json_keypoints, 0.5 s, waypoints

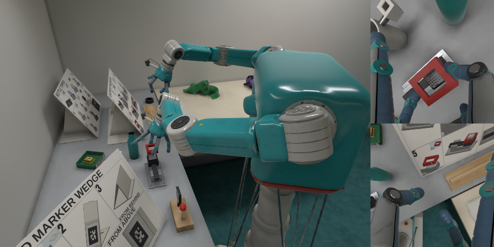R 551 -308 259, 43 -2 -90, -64 -72 -28, 36, tips 0 -25 123, 94 0 111, 0 24 123, -96 0 108. L 509 -66 104, 34 17 -92, 45 -89 0, 47, tips 0 30 122, 83 0 119, 0 -30 122, -75 0 122. Base. Camera 188 754 716, 18 -85 -50, -98 -20 -1
{"right": {"points": [499.4, -305.1, 367.9, 568.2, -287.8, 267.3, 533.0, -327.7, 251.6], "thumb": [0.0, -24.6, 122.9], "index": [93.7, 0.0, 110.8], "middle": [0.0, 24.3, 122.7], "ring": [-96.2, 0.0, 108.5]}, "left": {"points": [467.6, -87.0, 215.3, 523.5, -96.2, 104.4, 493.6, -36.6, 104.5], "thumb": [0.0, 29.9, 122.2], "index": [82.8, 0.0, 118.9], "middle": [0.0, -30.1, 122.2], "ring": [-74.7, 0.0, 121.5]}, "base": [0.0, 0.0, 0.000]}

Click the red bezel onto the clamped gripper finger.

{"right": {"points": [499.3, -306.0, 368.1, 568.3, -288.7, 267.5, 532.6, -328.8, 251.7], "thumb": [0.0, -25.0, 122.9], "index": [96.7, 0.0, 107.9], "middle": [0.0, 24.5, 122.7], "ring": [-95.5, 0.0, 108.9]}, "left": {"points": [468.6, -87.1, 205.7, 521.9, -89.9, 95.2, 498.7, -43.7, 94.9], "thumb": [0.0, -4.1, 103.1], "index": [84.8, 0.0, 117.0], "middle": [0.0, 16.8, 86.2], "ring": [-74.8, 0.0, 121.5]}}
